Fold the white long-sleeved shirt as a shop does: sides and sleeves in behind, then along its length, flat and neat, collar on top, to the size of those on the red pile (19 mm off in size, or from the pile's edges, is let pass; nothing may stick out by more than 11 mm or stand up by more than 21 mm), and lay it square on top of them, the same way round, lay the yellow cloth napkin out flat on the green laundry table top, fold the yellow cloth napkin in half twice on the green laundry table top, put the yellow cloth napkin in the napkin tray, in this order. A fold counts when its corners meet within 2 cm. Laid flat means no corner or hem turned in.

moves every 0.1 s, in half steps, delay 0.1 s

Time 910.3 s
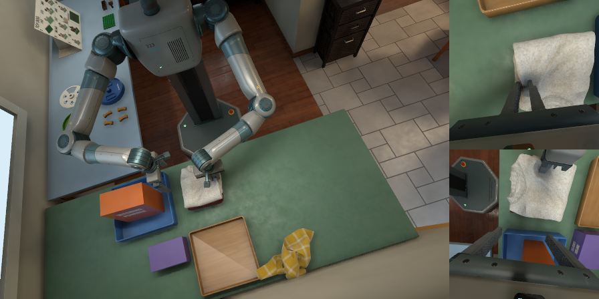C566 R385770327500600500524500403120e304710353 L438794332500600501403501476022e499731391

hold
L502500502498500500496
L502500502
hold
hold
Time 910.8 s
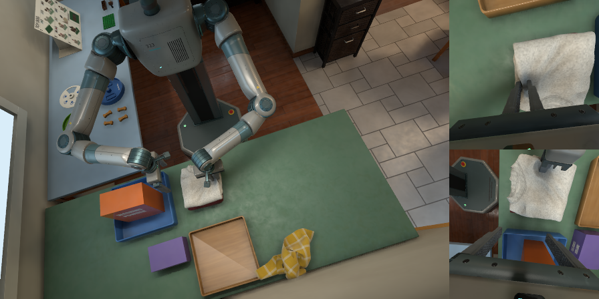C566 R385770327500600500524500403120e304710353 L439794332500600500403500476018e500731391

L502498502500500500496
hold
L502498502500500500497
hold
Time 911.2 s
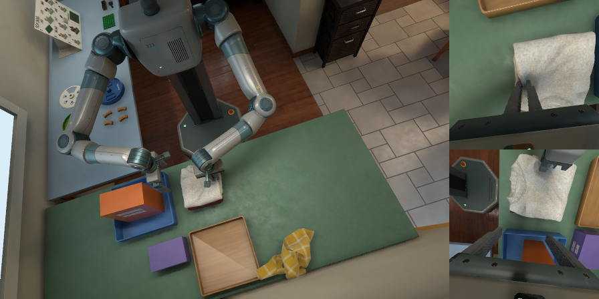C566 R385770327500600500524500403120e304710353 L439794332500600500403500476011e500731392

hold
L502498502
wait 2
L502498504500500500495
hold
L502498504500500500504
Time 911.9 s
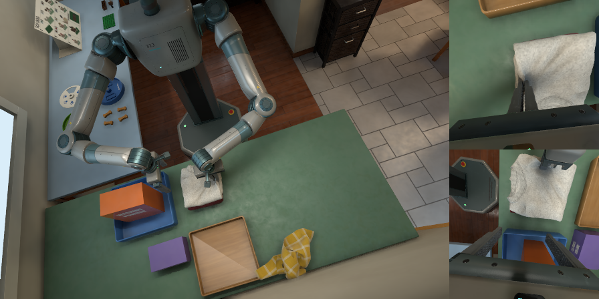C566 R385770327500600500524500403120e304710353 L439794332500600500403500476004e500731392

hold
L502498502500500500495
hold
hold
